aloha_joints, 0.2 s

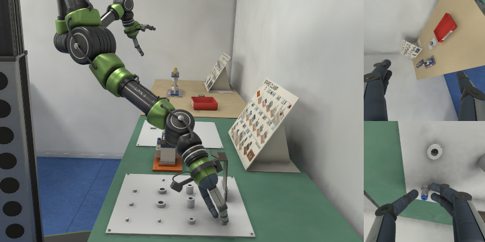R joints 46 15 48 -59 -23 -79, 463 -629 836, 39 -16 -91, 4 99 -16, 23, tips 0 -21 146, 12 19 147, -12 20 147. L joints 35 -4 130 0 -106 0, 469 489 1189, 71 50 -50, -41 -28 -87, 126, tips 0 75 145, 12 -74 147, -12 -74 147. Torso joints 825. Base. Camera 160 -1295 1282, 27 92 -28, 96 -27 4
[0.607, -0.065, 2.265, -0.001, -1.845, 0.001, 1.00, 0.000, 0.075, 0.145, 0.012, -0.074, 0.147, -0.012, -0.074, 0.147, 0.796, 0.263, 0.843, -1.024, -0.397, -1.380, 0.19, 0.000, -0.021, 0.146, 0.012, 0.019, 0.147, -0.012, 0.020, 0.147, 0.825, 0.000, 0.000, 0.000]

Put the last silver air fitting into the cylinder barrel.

[0.608, -0.065, 2.266, -0.001, -1.845, 0.001, 1.00, 0.000, 0.075, 0.145, 0.012, -0.074, 0.147, -0.012, -0.074, 0.147, 0.796, 0.271, 0.820, -1.057, -0.389, -1.344, 0.19, 0.000, -0.021, 0.146, 0.012, 0.019, 0.147, -0.012, 0.020, 0.147, 0.825, 0.000, 0.000, 0.000]
